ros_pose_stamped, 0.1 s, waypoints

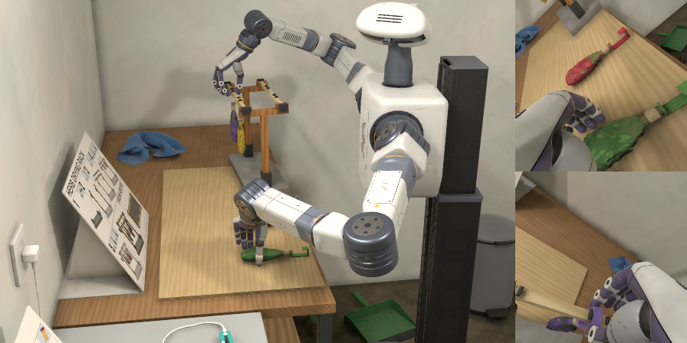R 501 -380 283, -9 -3 -100, 100 2 -9, 24, tips 15 28 126, 23 60 126, 4 74 125, -13 75 122, -28 77 109. L 405 209 26, 1 0 -100, -14 99 -1, 64, tips 15 -7 124, 21 -87 125, 4 -86 125, -13 -87 121, -28 -89 109. Base. Camera 336 1701 827, 4 -93 -37, -100 -4 -2
right_pose: {position: {x: 0.5013, y: -0.3800, z: 0.2829}, orientation: {x: -0.697, y: -0.715, z: 0.040, w: 0.022}}
right_gripper: {position: 0.0236}
right_thumb: {thumb_x: 0.0145, thumb_y: 0.0284, thumb_z: 0.1256}
right_index: {index_x: 0.0232, index_y: 0.0601, index_z: 0.1263}
right_middle: {middle_x: 0.0036, middle_y: 0.0739, middle_z: 0.1255}
right_ring: {ring_x: -0.0129, ring_y: 0.0752, ring_z: 0.1220}
right_little: {little_x: -0.0277, little_y: 0.0770, little_z: 0.1095}
left_pose: {position: {x: 0.4047, y: 0.2091, z: 0.0257}, orientation: {x: -0.072, y: 0.997, z: -0.003, w: 0.003}}
left_gripper: {position: 0.0643}
left_thumb: {thumb_x: 0.0151, thumb_y: -0.0072, thumb_z: 0.1241}
left_index: {index_x: 0.0211, index_y: -0.0868, index_z: 0.1254}
left_middle: {middle_x: 0.0036, middle_y: -0.0863, middle_z: 0.1251}
left_ring: {ring_x: -0.0125, ring_y: -0.0875, ring_z: 0.1214}
left_little: {little_x: -0.0277, little_y: -0.0894, little_z: 0.1088}
base: {forward: 0.0000, left: 0.0000, turn_left: 0.000}

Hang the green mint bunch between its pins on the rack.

right_pose: {position: {x: 0.5011, y: -0.3804, z: 0.2806}, orientation: {x: -0.697, y: -0.716, z: 0.042, w: 0.023}}
right_gripper: {position: 0.0095}
right_thumb: {thumb_x: 0.0161, thumb_y: 0.0341, thumb_z: 0.1245}
right_index: {index_x: 0.0227, index_y: 0.0553, index_z: 0.1246}
right_middle: {middle_x: 0.0035, middle_y: 0.0741, middle_z: 0.1255}
right_ring: {ring_x: -0.0129, ring_y: 0.0750, ring_z: 0.1220}
right_little: {little_x: -0.0277, little_y: 0.0768, little_z: 0.1095}
left_pose: {position: {x: 0.4047, y: 0.2087, z: 0.0260}, orientation: {x: -0.072, y: 0.997, z: -0.001, w: 0.000}}
left_thumb: {thumb_x: 0.0151, thumb_y: -0.0075, thumb_z: 0.1241}
left_index: {index_x: 0.0211, index_y: -0.0874, index_z: 0.1251}
left_middle: {middle_x: 0.0036, middle_y: -0.0861, middle_z: 0.1251}
base: {forward: 0.0005, left: -0.0004, turn_left: 0.001}
